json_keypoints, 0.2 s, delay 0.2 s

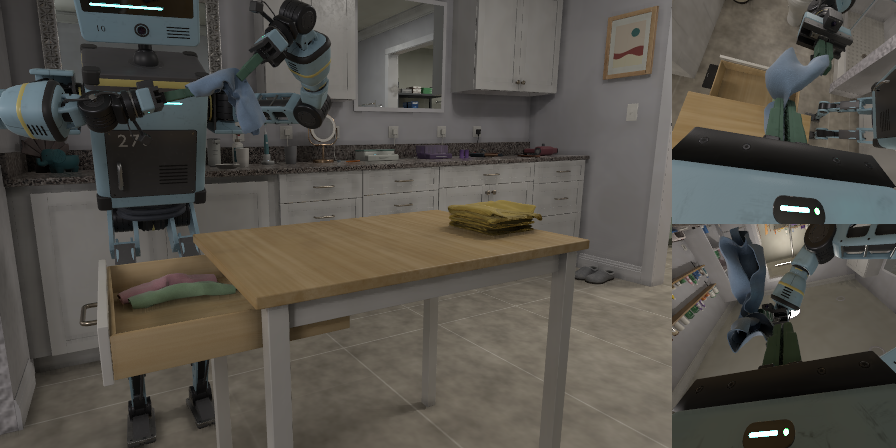R 467 59 1136, 6 97 23, -100 6 -3, 2. L 532 167 1172, -1 -71 -70, -100 0 2, 4. Base. Camera 1630 -150 1017, -87 45 -18, 46 89 -1
{"right": {"points": [459.9, -57.3, 1107.4, 477.6, 58.4, 1135.9, 455.7, 59.9, 1135.3]}, "left": {"points": [533.6, 252.7, 1256.5, 519.9, 167.5, 1172.3, 544.0, 167.4, 1171.9]}, "base": [0.0, 0.0, 0.000]}

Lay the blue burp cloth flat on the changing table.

{"right": {"points": [448.0, -70.2, 1148.1, 470.1, 48.0, 1152.6, 450.3, 50.1, 1151.0]}, "left": {"points": [533.7, 259.2, 1242.0, 519.1, 168.7, 1163.6, 545.3, 168.5, 1163.3]}, "base": [0.0, 0.2, 0.000]}
